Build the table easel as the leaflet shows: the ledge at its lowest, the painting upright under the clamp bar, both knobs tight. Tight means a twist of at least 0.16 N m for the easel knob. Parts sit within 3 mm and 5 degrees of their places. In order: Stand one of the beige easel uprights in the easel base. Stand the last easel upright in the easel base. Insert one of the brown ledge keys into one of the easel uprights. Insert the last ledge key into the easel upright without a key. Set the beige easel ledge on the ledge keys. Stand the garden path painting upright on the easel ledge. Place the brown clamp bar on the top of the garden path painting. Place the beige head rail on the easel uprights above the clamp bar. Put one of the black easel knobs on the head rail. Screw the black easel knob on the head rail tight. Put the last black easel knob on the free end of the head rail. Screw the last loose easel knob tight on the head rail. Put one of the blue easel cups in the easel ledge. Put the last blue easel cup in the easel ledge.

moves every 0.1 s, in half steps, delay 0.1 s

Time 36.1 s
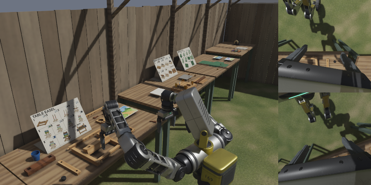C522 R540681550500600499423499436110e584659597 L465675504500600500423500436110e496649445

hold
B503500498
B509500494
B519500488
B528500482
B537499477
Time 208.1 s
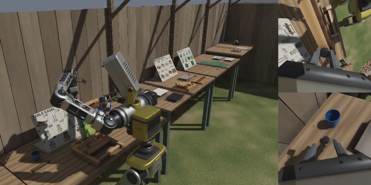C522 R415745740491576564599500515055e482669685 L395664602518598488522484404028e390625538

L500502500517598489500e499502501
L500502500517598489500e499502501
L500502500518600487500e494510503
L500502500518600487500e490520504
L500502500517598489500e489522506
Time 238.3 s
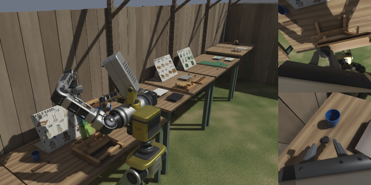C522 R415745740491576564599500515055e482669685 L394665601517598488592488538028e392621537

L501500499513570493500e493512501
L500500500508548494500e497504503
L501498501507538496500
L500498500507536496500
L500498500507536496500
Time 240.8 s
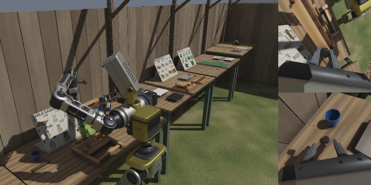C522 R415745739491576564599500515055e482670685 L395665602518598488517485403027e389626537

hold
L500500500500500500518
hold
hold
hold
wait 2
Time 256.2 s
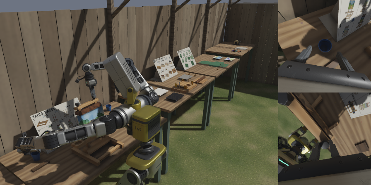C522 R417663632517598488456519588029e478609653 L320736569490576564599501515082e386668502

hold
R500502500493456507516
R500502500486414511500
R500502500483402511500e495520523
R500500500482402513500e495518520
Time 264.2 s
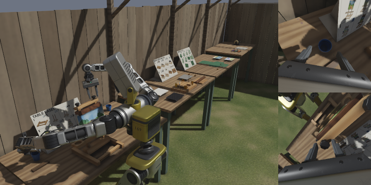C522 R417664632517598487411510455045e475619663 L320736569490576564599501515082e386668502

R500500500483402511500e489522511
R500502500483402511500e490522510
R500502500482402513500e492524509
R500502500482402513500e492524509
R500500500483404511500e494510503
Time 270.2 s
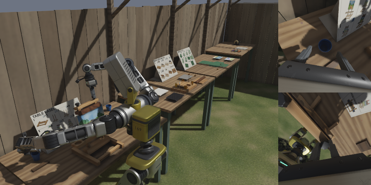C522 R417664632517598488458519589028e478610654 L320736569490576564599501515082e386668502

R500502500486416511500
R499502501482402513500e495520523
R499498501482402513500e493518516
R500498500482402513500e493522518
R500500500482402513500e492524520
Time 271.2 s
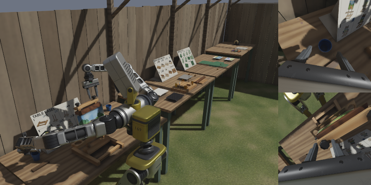C522 R417664632517598487421506438045e474621664 L320736569490576564599501515082e386668502

R500502500483402511500e492522511
R500500500482402513500e492522511
R501500501482402513500e493522510
R501500501483402511500e494518506
R500500500483402511500e497506500
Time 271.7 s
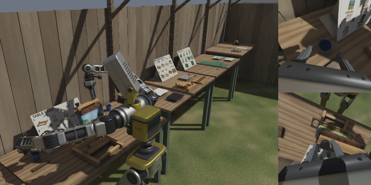C522 R417664632518597487504486401045e472627667 L320736569490576564599501515082e386668502

R499500499482404513500e499500499
R500500497482404513500e500498500
R500500500482402513500e499500501
R500500500483402511500e500498500
R500500500483402511500e499502499
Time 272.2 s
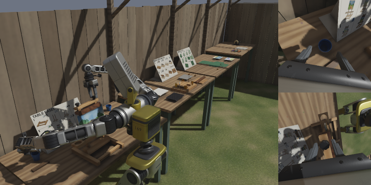C522 R417664632519597487583478449045e472628667 L320736569490576564599501515082e386668502

R500500500482402513500e501500499
R500502500482402513500e500502500
R500500500482402513500e500498500
R499500499482402513500e500500500
R499500499482404513500e500498500
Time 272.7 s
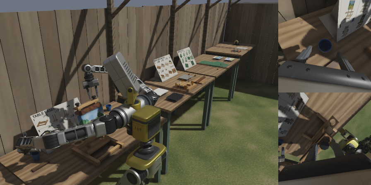C522 R417664632518598488591488541045e472628667 L320736569490576564599501515082e386668502

R500500500483402511500e500500500
R500500500485408513500e501498499
R500500500490444507500e503498500
hold
R500500500499498501500
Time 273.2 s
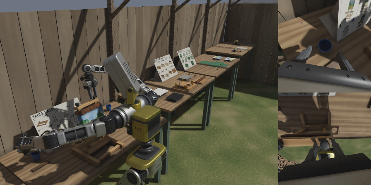C522 R417664632518598489542503591045e472628667 L320736569490576564599501515082e386668502

hold
hold
R500500500501500499460
R500500500501500499460
R500500500500500500460
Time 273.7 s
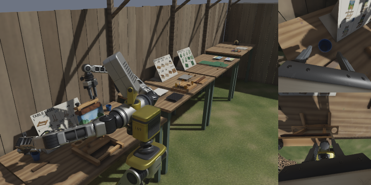C522 R417664632518598489541503591045e472628667 L320736569490576564599501515082e386668503

hold
hold
R500500500500500500460
hold
hold
R500500500501508499500
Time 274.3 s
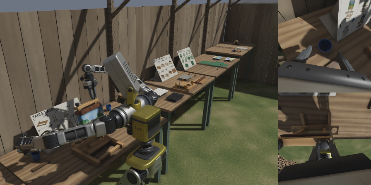C522 R417664632518598489541503591029e472628667 L320736569490576564599501515082e386668503

R500500500507542496500
R500500500514578491500e508480491
R500500500517596489500e510474487
R499500499518598487500e508476489
R500500500518598487500e507478490
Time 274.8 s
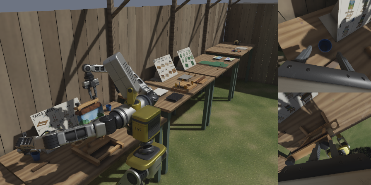C522 R417664632518598488585490551029e473624665 L320736569490576564599501515082e386668502

R500500500517598489500e510478490
R500500500518598490500e510476487
R500500500520598488500e508476483
R500500500518596487500e508476483
R499500501517596489500e507476482
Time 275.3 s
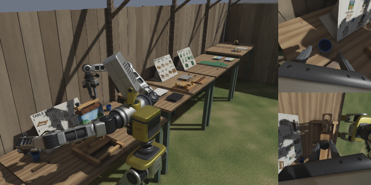C522 R417664632519597488589478460029e475618662 L320736569490576564599501515082e386668502

R499500501520598488500e508476480
R500500500520598488500e504486487
R500500500520598488500e503494494
R500500500520598488500e501498499
R499500501520598488500e500500500
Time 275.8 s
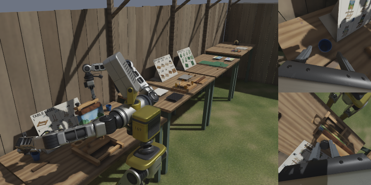C522 R417664632519597486516483403029e477614658 L320736569490576564599501515082e386668502

R500500503518598487500e500500500
R501500501518598487500e500500500
R501500501518596487500e500500500
R501500501518596487500e500500500
R501500501518598487500e500500500
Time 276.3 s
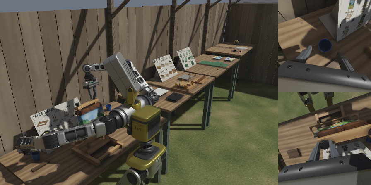C522 R417664632517597486430503429029e477614658 L320736569490576564599501515082e386668502

R500500500518598487500e500500500
R500502500518598487500e499496496
R500502500518598487500e499498499
R500502500518598487500e499502501
R500502500518598487500e500498497
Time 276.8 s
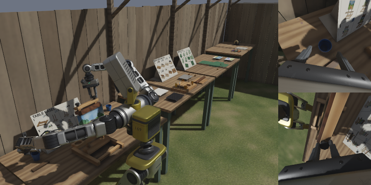C522 R417664632517598487403519517029e477613658 L320736569490576564599501515082e386668502

R500502500518598487500
R500502500518598487500
R500502500518590487500
R500502500513556493500
hold
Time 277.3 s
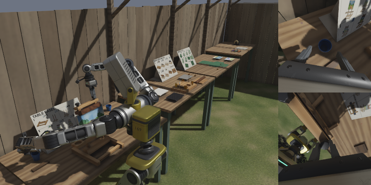C522 R417664632517598487454519587029e478611655 L320736569490576564599501515082e386668502

hold
hold
R500502500494458506516e499504507
R499502501486416511500e496514516
R500500503482402513500e495520523
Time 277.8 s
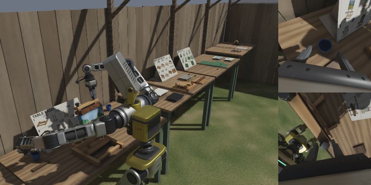C522 R417665632517598488439520577045e478611655 L320736569490576564599501515082e386668502

R500500500482402513500e493522524
R500500500482402513500e493522521
R500500500483402511500e492524517
R499500501483402511500e492524517
R500500500482402513500e492524517
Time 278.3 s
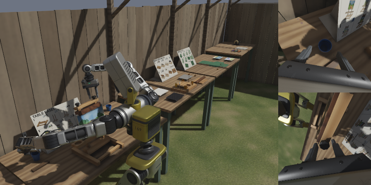C522 R417665632517598487402516491045e476617661 L320736569490576564599501515082e386668502

R500500500482402513500e493522516
R499500499482404513500e490522513
R500500500483404511500e492522511
R500500500483402511500e492524511
R500500500482402513500e490524510
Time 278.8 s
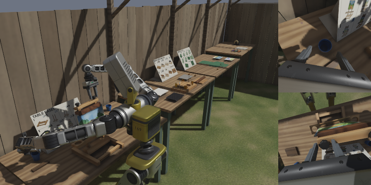C522 R417665632518598487449498414045e474623665 L320736569490576564599501515082e386668502

R500500500482402513500e492522509
R500500500483402511500e494516506
R500500500483402511500e497504500
R500500500482402513500e500502500
R501500499482404513500e501500501
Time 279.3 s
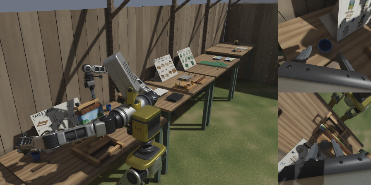C522 R417665632519597487541481411045e472628667 L320736569490576564599501515082e386668502

R500500500483404511500e500500500
R500500500483402511500e500498500
R500500500482402513500e500502500
R500500500482402513500e503500500
R500500500482402513500e500500500
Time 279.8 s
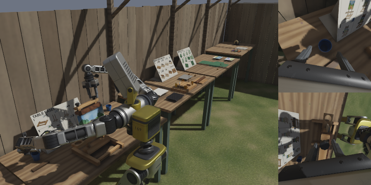C522 R417665632519598488597480484045e472628667 L320736569490576564599501515082e386668502

R500500500482402513500e500498500
R500502500483402511500e497506503
R500500500483402511500e500502500
R500500500482402513500e500502500
R500500500483410511500e503496500
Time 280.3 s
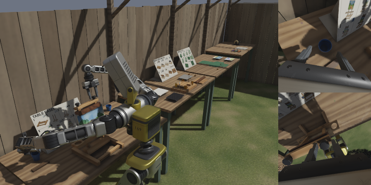C522 R417665632518598489569495572045e471628667 L320736569490576564599501515082e386668503

R500502500490444507500e504492499
hold
hold
hold
R500498500500500500460
R500498500500500500460
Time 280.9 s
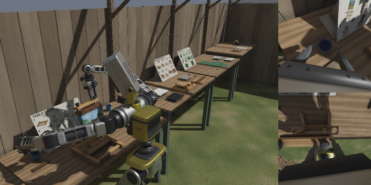C522 R417665632518598489541503591045e472627667 L320736569490576564599501515082e386668502

R500500500500500500466
hold
R500500500503522497500
R500500500510558493500
R500500500515582490500e508480491
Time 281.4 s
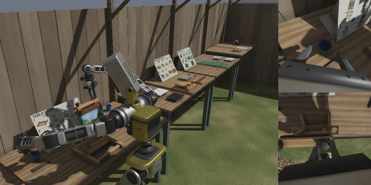C522 R417665632518598488547502588029e472627667 L320736569490576564599501515082e386668502

R500498500517590489500e510474490
R500498500517590489500e510476490
R500498500517590489500e508478489
R500498500518590490500e510478487
R499498501518590490500e508478486
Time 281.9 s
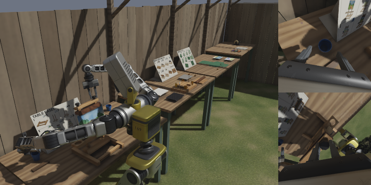C522 R417665632519597488596484523029e474621664 L320736569490576564599501515082e386668503

R497498500517590489500e508478486
R499498499515590490500e508478486
R500498500517590491500e510478484
R499498501518592490500e510478482
R499498501517592489500e506484486
